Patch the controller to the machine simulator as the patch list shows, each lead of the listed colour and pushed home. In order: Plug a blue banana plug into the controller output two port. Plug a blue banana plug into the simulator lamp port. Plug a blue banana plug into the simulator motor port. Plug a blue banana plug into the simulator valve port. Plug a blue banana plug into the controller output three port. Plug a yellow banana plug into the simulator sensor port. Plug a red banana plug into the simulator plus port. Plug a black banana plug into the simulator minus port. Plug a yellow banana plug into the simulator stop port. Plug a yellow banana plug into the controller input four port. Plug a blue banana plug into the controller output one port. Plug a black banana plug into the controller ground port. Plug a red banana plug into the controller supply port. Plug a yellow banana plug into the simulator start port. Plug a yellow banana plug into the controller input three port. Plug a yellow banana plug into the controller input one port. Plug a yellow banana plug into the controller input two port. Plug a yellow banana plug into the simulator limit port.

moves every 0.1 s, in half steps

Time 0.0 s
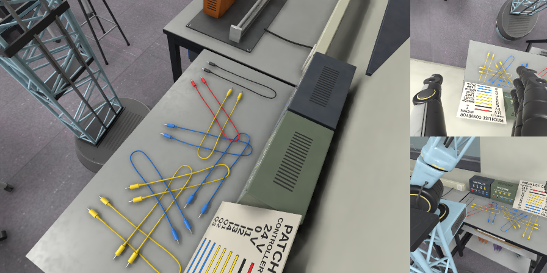C562 R412556254500600500538500593152t500408676i530590678m500590678r470590678e376430349

hold
Ri500503499r500503499
Ri500513494r500513494
Ri500520490r500520490
Ri500528482r500528482
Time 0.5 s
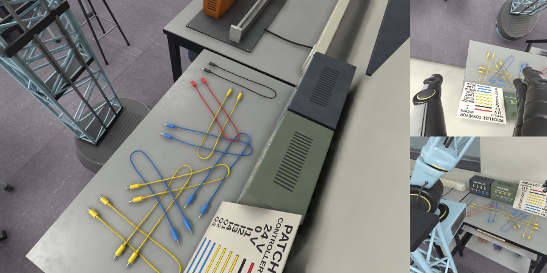C562 R412556254500600500538500593152t500408676i530605672m500590678r470605672e376430349

Ri500522485r500522485
Ri500515489r500515489
Ri500508494r500508494
hold
hold
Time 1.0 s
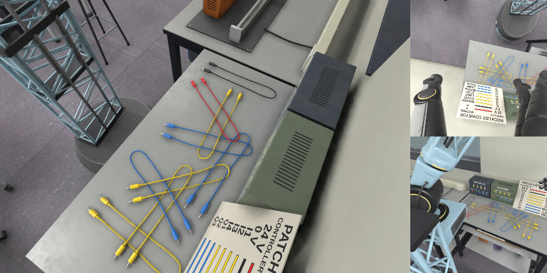C562 R412556254500600500538500593152t500407676i530624658m500590678r470624657e376430349

R502492503500506497500t500504500m500497500
R509482508501516494500t500507500m500493500
R525500521501526492500t500510500m500490500
R544536539503530490500t500511500m500489500
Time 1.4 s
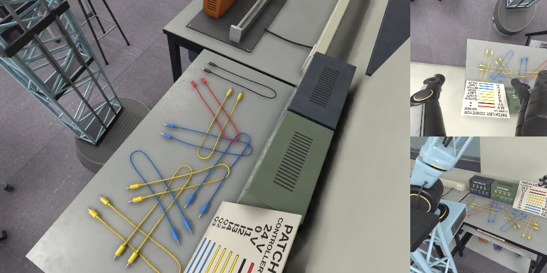C562 R414555256504600500548498588146t500414676i530623658m500583679r470623658e376428351

R557570546501528489500t500510499m500490499
R560588547500526490500t500508499m500490499
R559596548501524492500t500507499m500490499
R560596550499520493500t500506500m500489500
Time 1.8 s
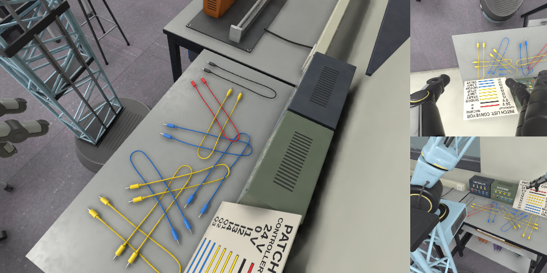C562 R427573267511599500565493576122t500425676i530623658m500570678r470623658e381431348

R561596548498518491500t500507500m500489500
R560596547498520491500t500507500m500488500
R559598545499520493500t500508500m500488500
R560598544498518494500t500509500m500488500
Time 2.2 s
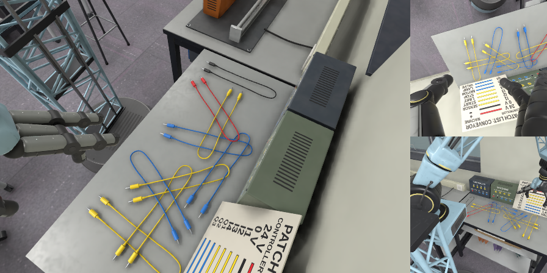C562 R440594277516599498575490565101t500432676i530623658m500556678r470623658e390437342

R562598546497516492500t500509500m500488498
R562598543497516492500t500509500m500488492
R561598541497518492500t500509500m500488487
R562600540498518494500t500509500m500489485
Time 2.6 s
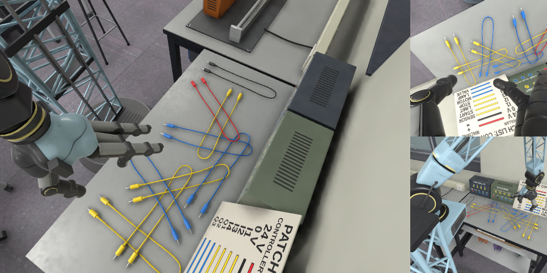C562 R454616286520598494583487554075t500441676i530623658m500540671r470623658e402448335

R562600540496518495500t500509500m500490490
R564600539495518494500t500510497m500491495
R563602537495518494500t500511491m500490498
R563602531495518494500t500512487m500494499
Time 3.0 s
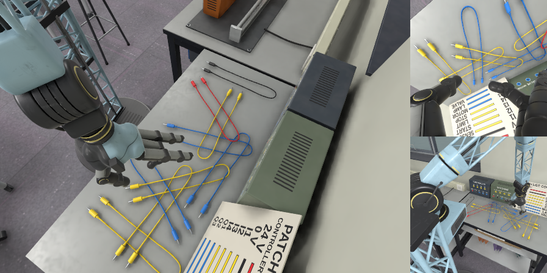C562 R468638294522597489589484542052t500453673i530623658m500529661r470623658e419464330

R567602523495520494500t500511484m500494499
R570602514494520492500t500510489m500497500
R569596504494520492500t500509494
R566584493495520494500t500507498e558588500
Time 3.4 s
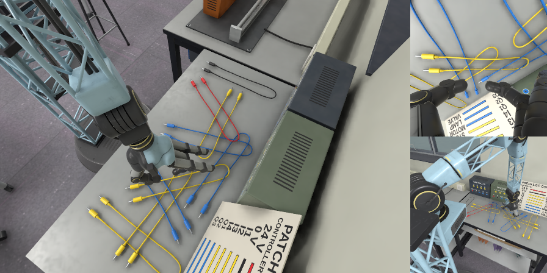C562 R482660297525595482594481528033t500467658i530623658m500523660r470623658e436484329

R556566486496516495500t500506500e547570504
R542548485495512497500t500505501e536552507
R526526487495506497500t500502500m500498499e521532504
R511510494t500504499i500499501m500493497r500499501
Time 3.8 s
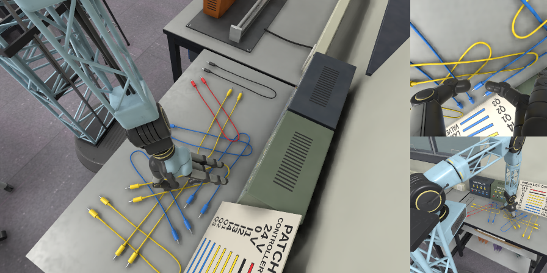C562 R492671294525594478596479519027t500472658i530623658m500523660r470623658e444496330

Rt500502500i500501499m500499500r500501499
Rt500502499m500497499
R500500500500500500500t500501501i500502498m500504502r500502498
Rm500503501
Ri500503497r500503497
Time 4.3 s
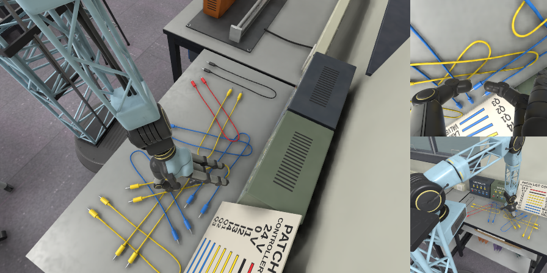C562 R492672294525594477596479519024t500475658i530622659m500522660r470622659e444496330

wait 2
Rt500499500m500502500
R503502498
R508504497500500503500m500501500
R511504494
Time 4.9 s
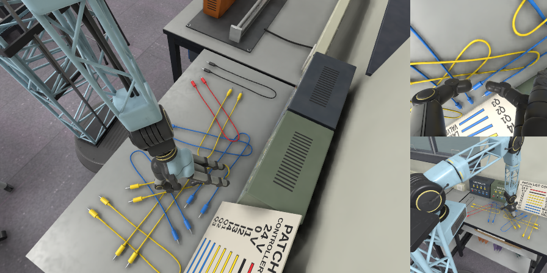C562 R493672294524594477596480520026t500474658i530622659m500524660r470622659e446497331

R512502496500498503500
R508504494500498503500
R508504494498498504500
R509504495
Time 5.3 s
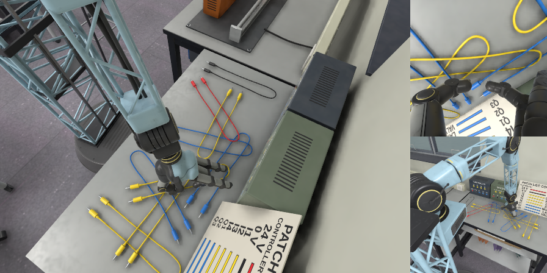C562 R495673292522595477596482521026t500474658i530622659m500524660r470622659e450498334

R510504497
R509504495500500503500
R508504494
R510504497498498504500
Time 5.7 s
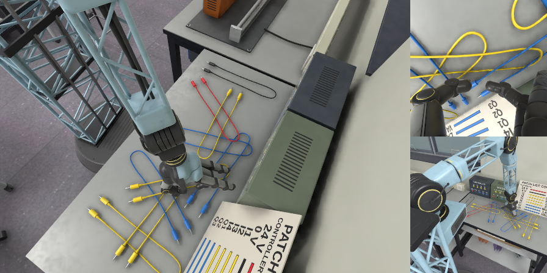C562 R497674291521595477596484521026t500474658i530622659m500524660r470622659e453500336

R508504497
R508506497
R505510496
R503510498
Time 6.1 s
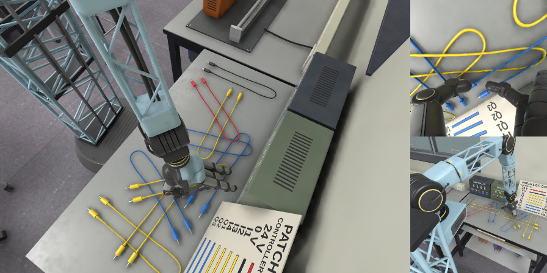C562 R498676290520595477596485522027t500474658i530622659m500524660r470622659e456502338

R503510500
R503510500
R500510500
R499510498
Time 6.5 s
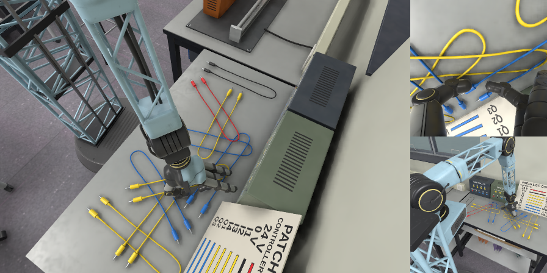C562 R499678290520595476596485522026t500474658i530622659m500524660r470622659e457504338

R500510500
R500506500
R500498500
hold
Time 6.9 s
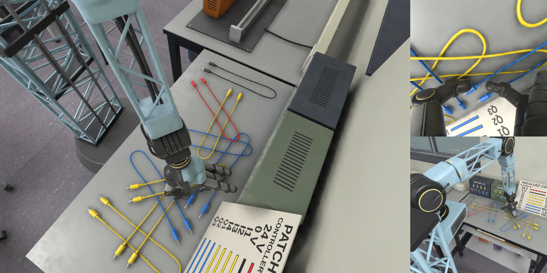C562 R499678290520595476596486522026t500474658i530622659m500524660r470622659e457505338

hold
Rt500499500
hold
hold
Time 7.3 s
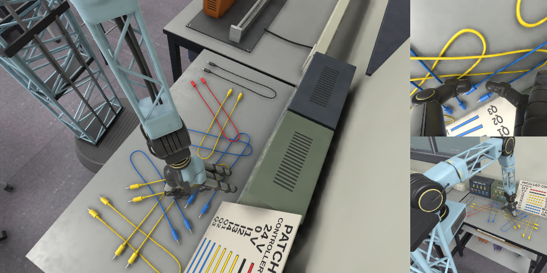C562 R499678290520595476596485522027t500474658i530622659m500524660r470622659e457504338

hold
Rt500501500i500502498m500499500r500502498
Rt500505500m500495500
hold
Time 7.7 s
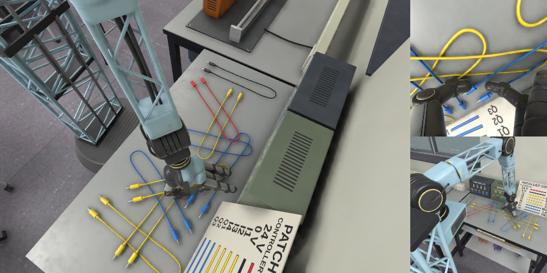C562 R499678290520595476596485522023t500476658i530621660m500522660r470621660e457504338

Ri500503497m500495500r500503497
Rt500503500m500495500
Rt500503500m500495500
Rt500503500m500495500
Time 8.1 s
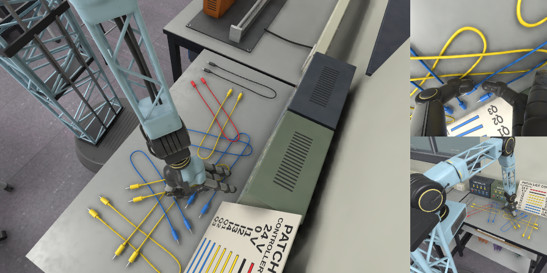C562 R499678290520595476596485522014t500479658i530621660m500516660r470621660e457504338

Rt500504500m500495500
Rt500504500m500495500
Rt500504500m500495500
Rt500504500m500495500
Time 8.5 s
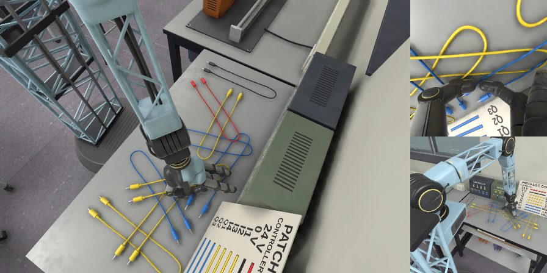C562 R499678290520595476596485522005t500483658i530621660m500511660r470621660e457504338

Rt500505500m500495500
Rt500505500m500495500
Rt500505499m500494499
Rt500505499
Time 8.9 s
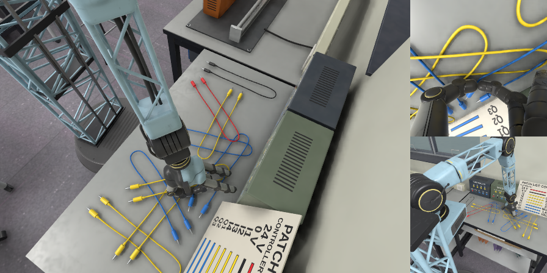C562 R499678290520595476596485522000t500487659i530621660m500507661r470621660e457504338

Rt500505499m500495499
Rt500506499
hold
R498498501t500506499
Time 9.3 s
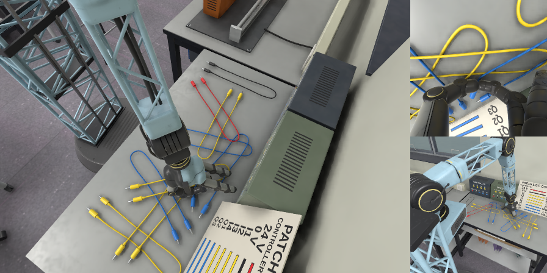C562 R499678290520595476596485522000t500489659i530621660m500507662r470621660e457504338

R494492505
R486486508t500505496i500502498m500489494r500502498
R476476514t500510492i500499501m500480487r500499501
R471468518t500515488i500495504m500473480r500495504
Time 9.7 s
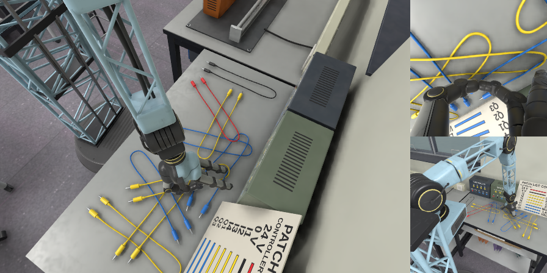C562 R495674293520595476596485522000t500490659i530619662m500507662r470619662e455500337

R482478512t500515489i500493505m500474481r500493505
R492492503i500492506m500475482r500492506
R500500500501500502500t500502499i500498502m500498497r500498502
Ri500501499r500501499
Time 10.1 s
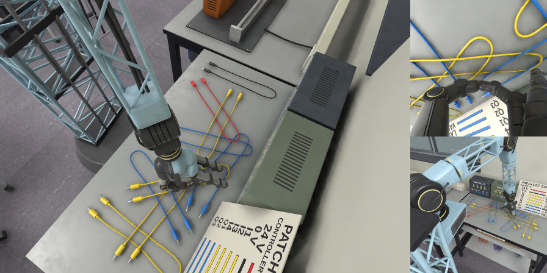C562 R493672294520595477596485522000t500490658i530614666m500508662r470614666e453497337

Rt500503498i500506495m500495496r500506495
Rt500512493i500504497m500481487r500504497
Rt500514491i500503498m500478484r500503498
Rt500512492i500499500m500480486r500499500
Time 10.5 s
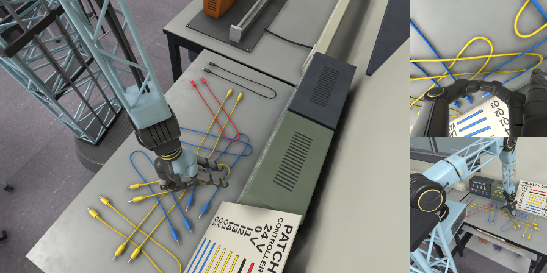C562 R493672294520595477596485522000t500491658i530615665m500508661r470615665e453497337

Rt500510494i500497502m500482489r500497502
Rt500510494m500481488
Ri500494504r500494504
Rm500482488r500495503
Ri500496503
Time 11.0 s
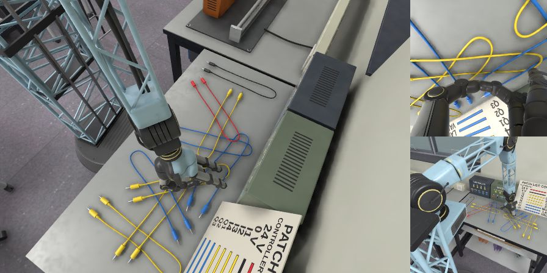C562 R493672294520595477596485522000t500491657i530608670m500508661r470608670e453497337

Ri500497501r500497502
Ri500499500m500481488r500496502
Ri500500499
Ri500497502r500498501
Ri500495503m500482488r500497501
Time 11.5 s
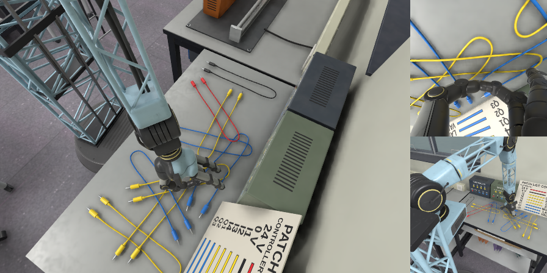C562 R493672294520595477596485522000t500491657i530606671m500508661r470603672e453497337

hold
Ri500498501
Ri500499500m500481488
Ri500499500
hold
Rm500482488
hold
hold
Rm500481488
hold
hold
Rm500482488
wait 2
Rm500481488
hold
Rt500509494i500501499m500483489r500501500
Rt500501497i500509495m500493494r500509495
Rt500489501i500516490m500507498r500519488
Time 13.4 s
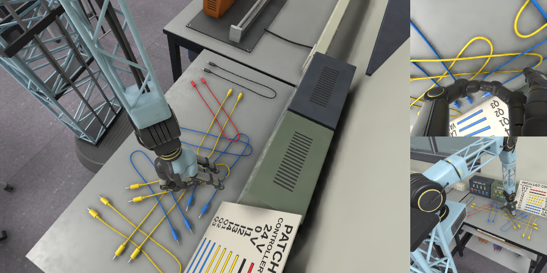C562 R493672294520595477596485522000t500491657i530601673m500508661r470602673e453497337

Rt500485501i500521486m500515500r500519487
Rt500486502i500517488r500515488
Rt500491500m500510501r500508493
hold
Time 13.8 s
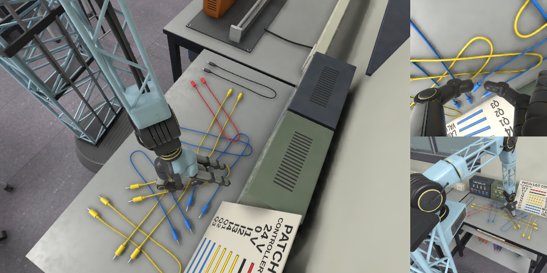C562 R493672294520595477596485522021t500477658i530624658m500522660r470622659e453497337

Ri500501499
Rt500499500i500502498
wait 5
R502500499t500499500m500501500
R505502496503498500500
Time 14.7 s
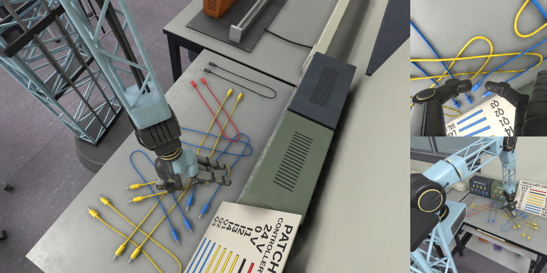C562 R494672293520595477596485522025t500475658i530623659m500523660r470624657e453497337

R507504492504498502500
R505506491506498501500
R508504494506498501500
R508502491504498502500
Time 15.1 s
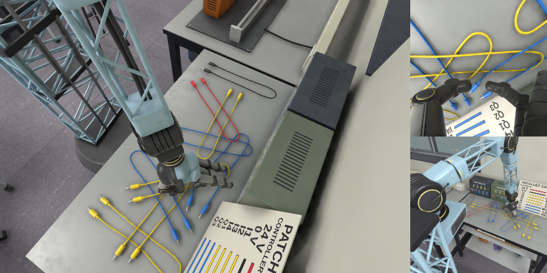C562 R495673292519596481596485523026t500474658i530623659m500524660r470624657e453499336

R509504493504498502500
R509504493506498501500
R507504492506498501500
R507504492506498501500
